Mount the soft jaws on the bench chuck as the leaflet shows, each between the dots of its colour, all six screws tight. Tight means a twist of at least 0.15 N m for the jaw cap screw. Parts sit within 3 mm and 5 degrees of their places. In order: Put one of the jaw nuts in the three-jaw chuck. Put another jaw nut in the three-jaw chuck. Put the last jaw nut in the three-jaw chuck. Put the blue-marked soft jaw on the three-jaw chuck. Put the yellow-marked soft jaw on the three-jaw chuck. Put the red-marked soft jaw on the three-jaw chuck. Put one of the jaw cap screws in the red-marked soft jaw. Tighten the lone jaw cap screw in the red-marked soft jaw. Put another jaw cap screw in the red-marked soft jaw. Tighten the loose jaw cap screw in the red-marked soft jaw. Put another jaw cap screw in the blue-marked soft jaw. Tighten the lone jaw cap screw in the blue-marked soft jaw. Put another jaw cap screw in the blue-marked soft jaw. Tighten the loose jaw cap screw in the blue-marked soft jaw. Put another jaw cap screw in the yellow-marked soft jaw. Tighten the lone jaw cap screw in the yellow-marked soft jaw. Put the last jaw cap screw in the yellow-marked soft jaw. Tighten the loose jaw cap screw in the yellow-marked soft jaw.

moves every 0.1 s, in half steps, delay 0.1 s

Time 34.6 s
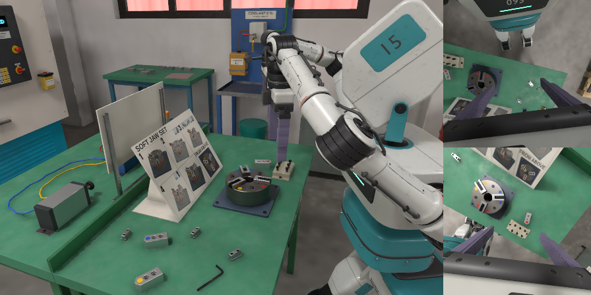C525 R543602550500600500498500600128e612561564 L535596450500600500502500400128e556563386

hold
L502502489
L504508472e508490465
L507514448e519480434
L512518422e529476410
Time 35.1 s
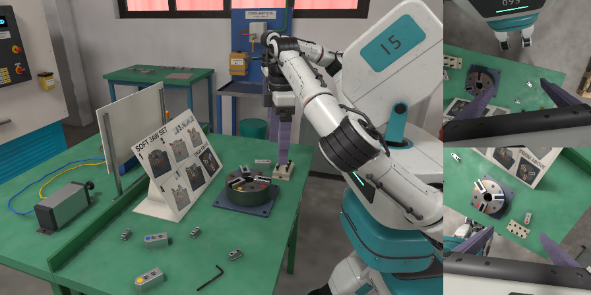C525 R542602550500600500498500600128e612561564 L536597446500600500502500400128e557562383

L515524405e531488396
L518526398e524510395
L517528395e522524398
L516528394e527530401
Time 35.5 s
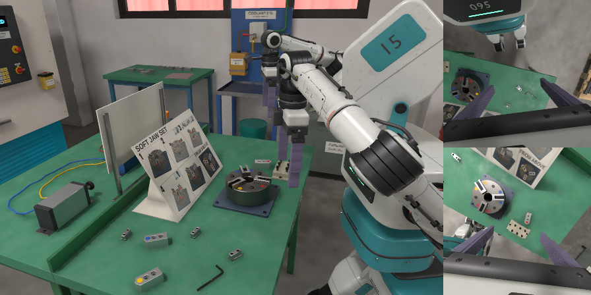C525 R543602550500600500498500600128e612561564 L540603425499600501502501400128e563560361

L517528392e541524405
L517528392e551524409
L517528395e549534415
L517530395e548546421
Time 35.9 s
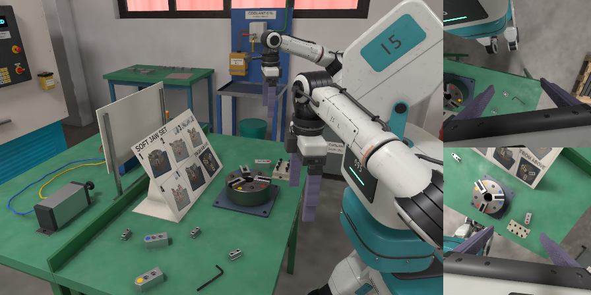C525 R543602550500600500498500600128e612561564 L544610399499600501502501400128e575569335

L516534401e545552429
L513536413e543550440
L509534437
L505530463
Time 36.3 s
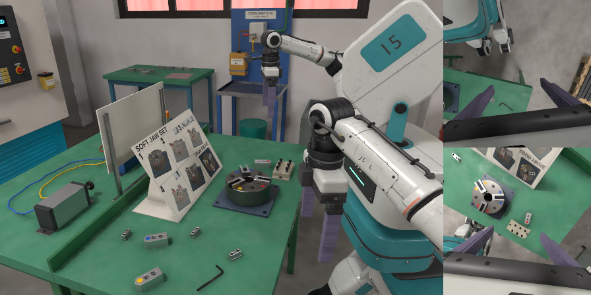C525 R543602550500600500498500600128e612561564 L547617381500600501502501400128e582577323

L502520482
hold
hold
hold
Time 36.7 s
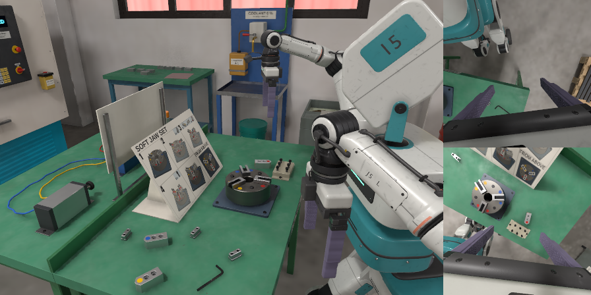C525 R543602550500600500498500600128e612561564 L547620378500600500502500400128e585582320

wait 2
R502500501
R504502505497502501500
R507506507497504501500
R511508512494506501500
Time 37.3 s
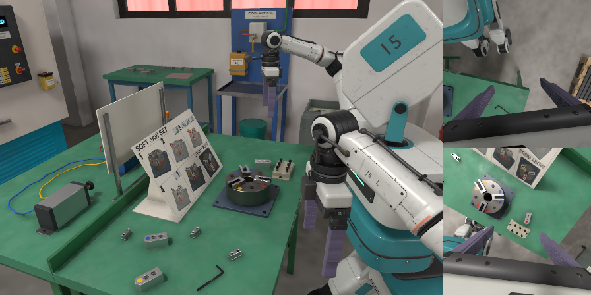C525 R543602550500600499499501600128e612562565 L547620378500600500502500400128e585581320

R515510514493506503500e520516513
R516514515492508502500e525518513
R520518513490508501500e525526516
R522522514487508501500e525534521
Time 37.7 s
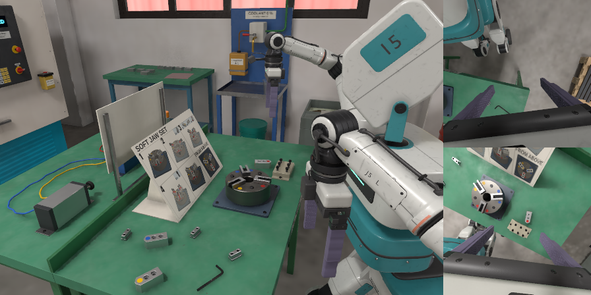C525 R546605554498600493505507600128e617567569 L547620378500600500502500400128e585581320

R521526511487508501500e525540523
R519530507485508502500e523544524
R518536502483506501500e523550524
R515538495481504500500
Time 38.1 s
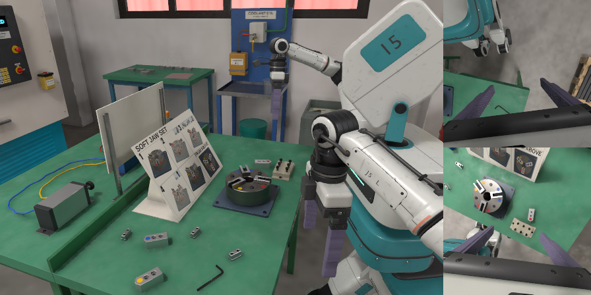C525 R550610556495599484510517598128e622575573 L547620378500600500502500400128e585581320

R510540488481502500500
R507542478481500500500
R502542471481496500500e494562520
R498540463482492498500e483568520
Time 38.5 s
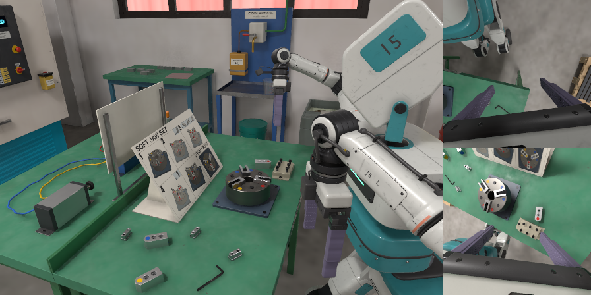C525 R553619553494595470511531594128e624587578 L547620378500600500502500400128e585581320

R492538457484488499500e470564517
R489534450488484500500e465560513
R488528445490480501500e453554510
R485522441493478500500e446548506
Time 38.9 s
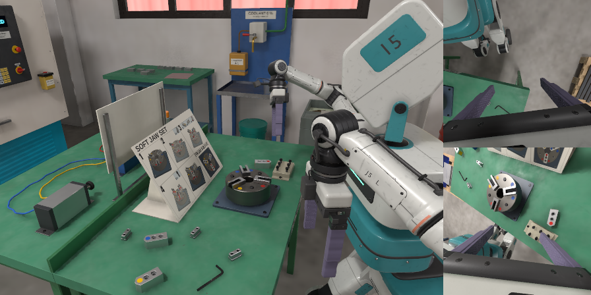C525 R551628544498591458503542591128e619601582 L547620378500600500502500400128e585581320

R483516437496476502500e441536500
R484512435501476503500e438526496 Le502498501
R487506435502476504500e436516492
R488502433507472504500e431506489 Le500500500
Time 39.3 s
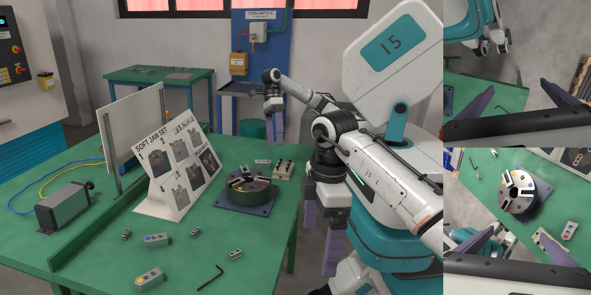C525 R548632531504589456488545589128e607609582 L547620378500600500502500400128e585581320

R490500437511474505500e433494486 Le500500500
R494496446513476506500e440486483
R494494454515476507500e445480482
R494494461516478508500e451470481
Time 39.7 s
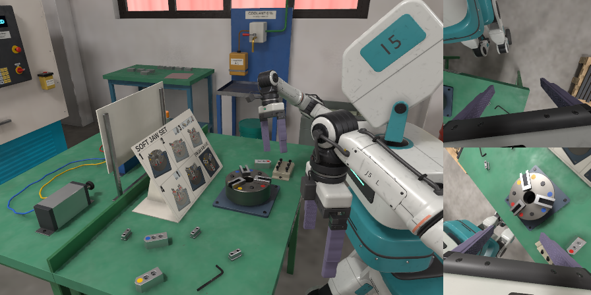C525 R546631516509594466466535587128e588607578 L547620378500600500502500400128e585581320

R495494466518480509500e458466480
R497494472518484509500e464468482
R498494477518486509500e468466480
R499492483519486507500e472462480
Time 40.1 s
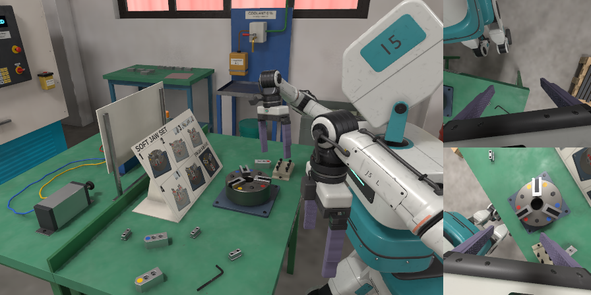C525 R545630509507598481452520585128e580600573 L547620378500600500502500400128e585581320

R499492487517490506500e479464482
R498494492515492507500e485472486
R499496494513492506500
R500494496511494505500e491476487
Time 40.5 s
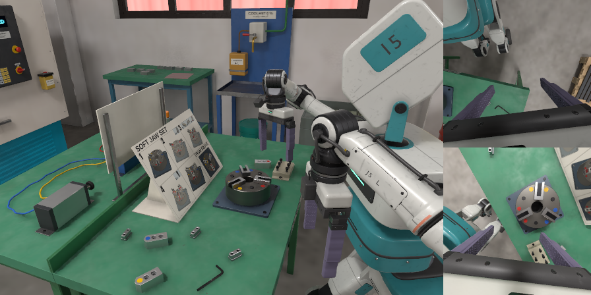C525 R545629506503600493445508583128e576594570 L547620378500600500502500400128e585581320

R499496497510496504500
R499496497505498503500
hold
R500500500
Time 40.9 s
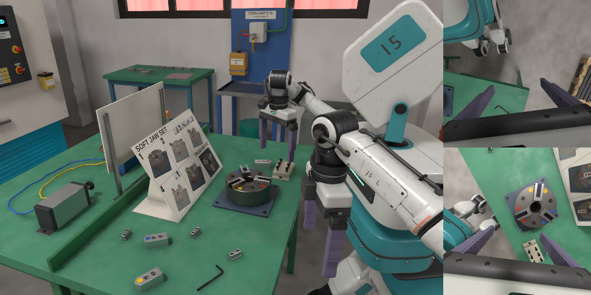C525 R545628506500600500443500582128e575591568 L547620378500600500502500400128e585581320

hold
hold
R492504486500500500460e497484493
R483510470500500500460e486478484
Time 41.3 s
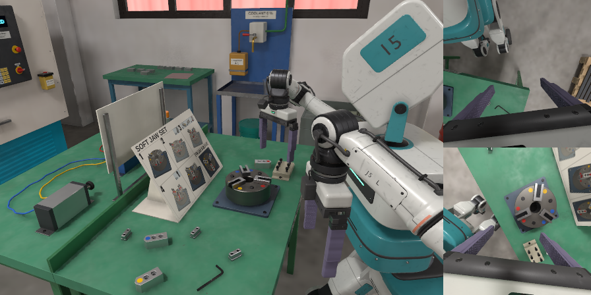C525 R545628506500600500443500582128e575591568 L547620378500600500502500400128e585581320

R475518451500500500460e467478470
R466524434e451482457
R460528422500500500460
R455530414500500500460
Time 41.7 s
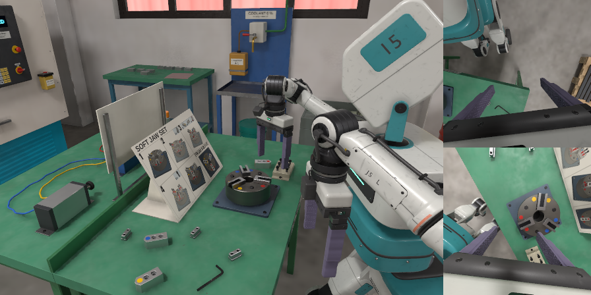C525 R540631495500600500443500582098e568586561 L547620378500600500502500400128e585581320

R454530412499500502460
R454530412499500502477
R453532413e452498427
R453532413
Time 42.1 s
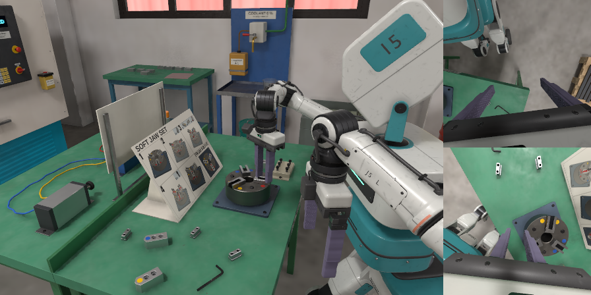C525 R529639474501600501442500582036e552584541 L547620378500600500502500400128e585581320

R453530413
R454530412
R454532412
R454532412e475512416
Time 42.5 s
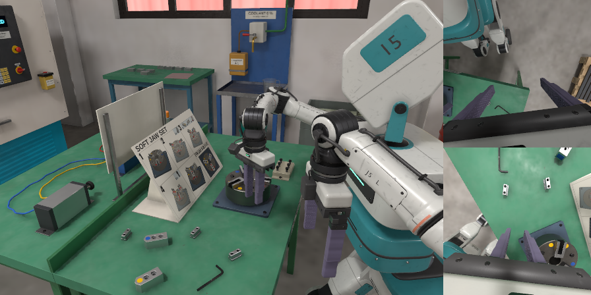C525 R520645457501600501442500582036e545586527 L547620378500600500502500400128e585581320

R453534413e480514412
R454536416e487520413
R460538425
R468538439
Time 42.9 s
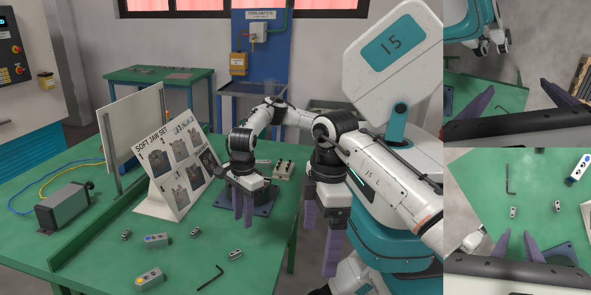C525 R511652438501600501442500582036e540589506 L547620378500600500502500400128e585581320

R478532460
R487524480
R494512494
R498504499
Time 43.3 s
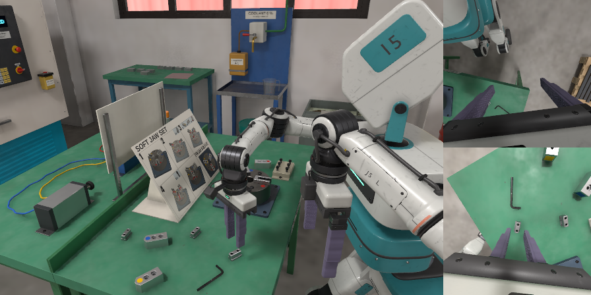C525 R506659429501600501442500582036e540594495 L547620378500600500502500400128e585581320

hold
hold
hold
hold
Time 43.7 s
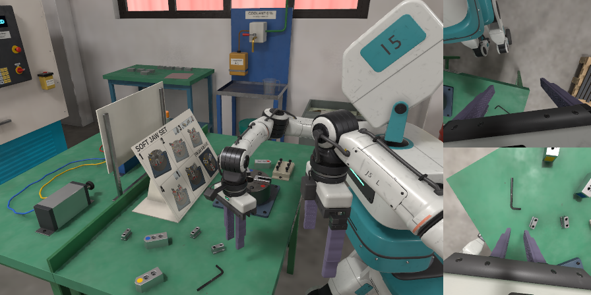C525 R506660429500600500442500582036e540595495 L547620378500600500502500400128e585581320

hold
R486500508500504500500
R470500517500508500500
R454500528500514500500
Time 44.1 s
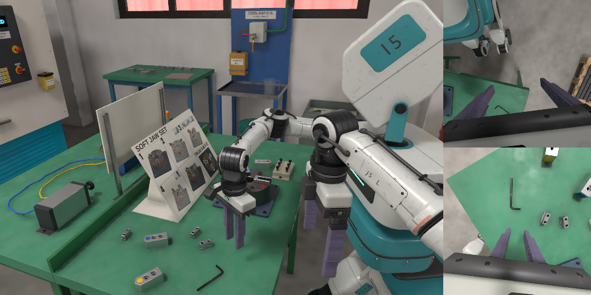C525 R504660430500600500444500583036e539595496 L547620378500600500502500400128e585581320

R445500531499518502500
R454500528499514502500
R469500518
R486500508
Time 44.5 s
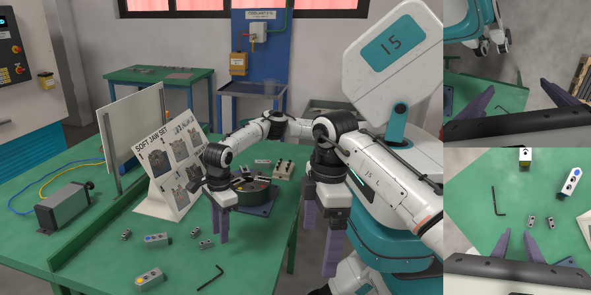C525 R493660436500600500453500588036e539597495 L547620378500600500502500400128e585581320

hold
hold
hold
hold
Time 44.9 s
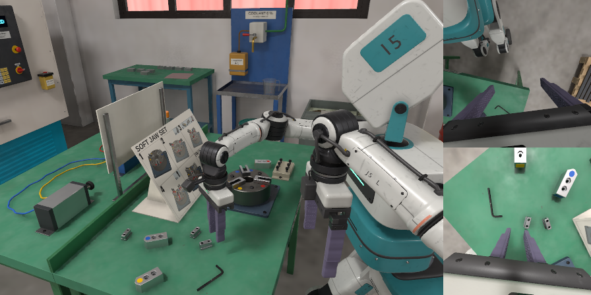C525 R493660436500600500453500588036e539597495 L547620378500600500502500400128e585581320

R487500506500504500500
R476500511500506500500
R466500516500508500500
R460500517500508500500
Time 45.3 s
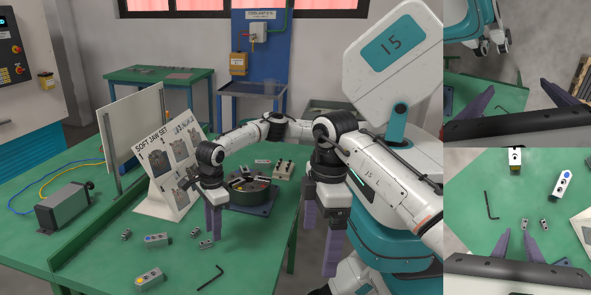C525 R489660438500600500456500590036e539597494 L547620378500600500502500400128e585581320

R465500513500506500500
R477500509
R490500505
hold
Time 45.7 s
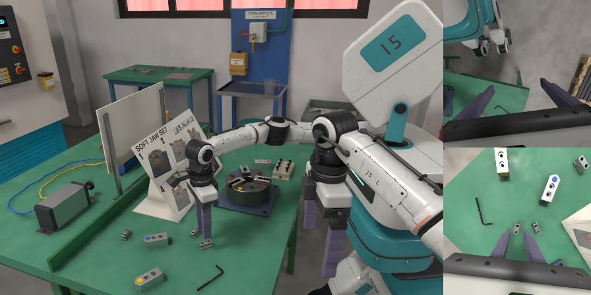C525 R483660440500600500459501591036e540599489 L547620378500600500502500400128e585581320

hold
hold
hold
R501512498500502500500
R504526498e496504502
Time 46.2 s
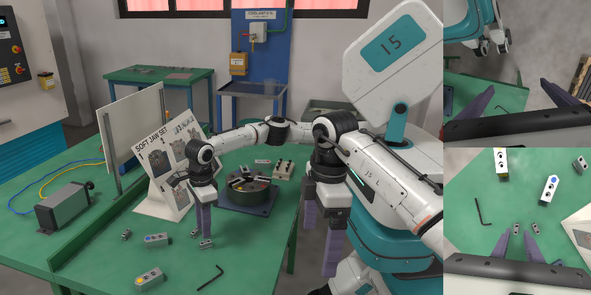C525 R483660440500600500459500591036e540599489 L547620378500600500502500400128e585581320

R504538500
R502540501500502500500
R502536501
R501522498
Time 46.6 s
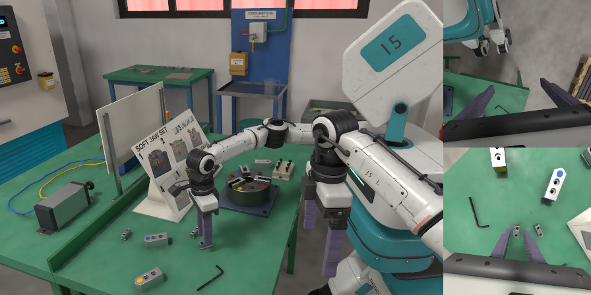C525 R483668440500600500460500592036e539601491 L547620378500600500502500400128e585581320

R500510500
hold
hold
R501500498500500500464
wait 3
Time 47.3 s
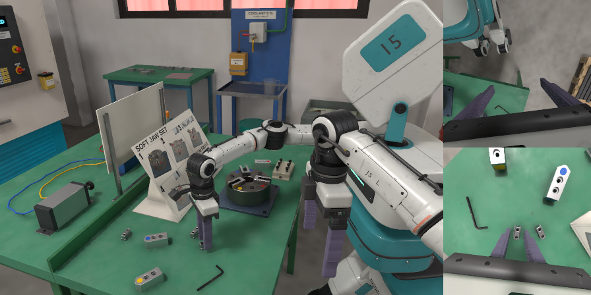C525 R483670440500600500460500592036e539603491 L547620378500600500502500400128e585581320

hold
hold
hold
hold
R499484502
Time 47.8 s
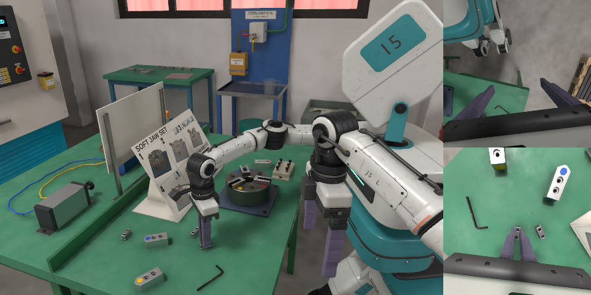C525 R483670440500600500460500592013e539603491 L547620378500600500502500400128e585581320

R504466505
R518450521500506500500
R533442538500514500500
R544438554500520500500e505452589
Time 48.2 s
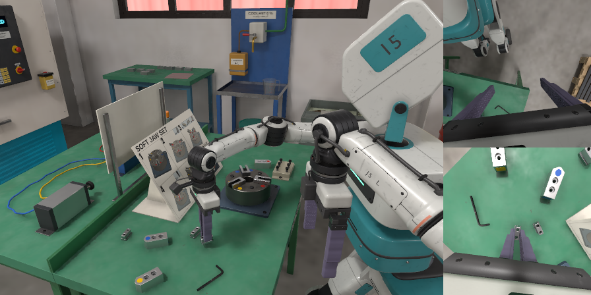C525 R486662443499600500463500593013e539597500 L547620378500600500502500400128e585581320

R553440562501524498500
R558444565499526497500
R561446568499528497500
R564452571499530497500
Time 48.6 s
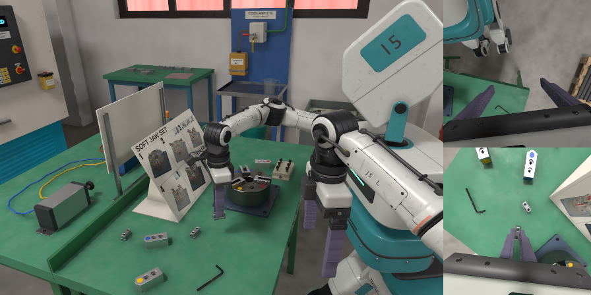C525 R495651455499600500478500598013e541590515 L547620378500600500502500400128e585581320

R564460571500532496500e536472585
R564468574500532496500
R568474576501532498500
R569480577501532498500
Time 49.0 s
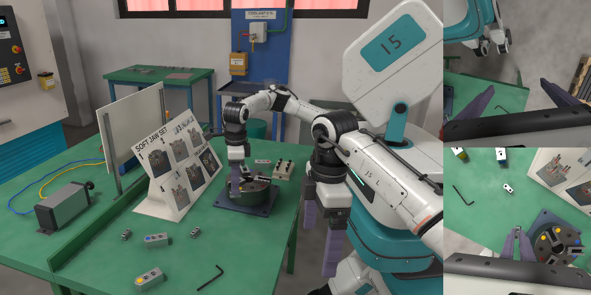C525 R509642470499600500501500600013e548584534 L547620378500600500502500400128e585581320

R569482577499530497500
R567486578500528496500
R567490578502526497500e562502570
R562494570501522498500
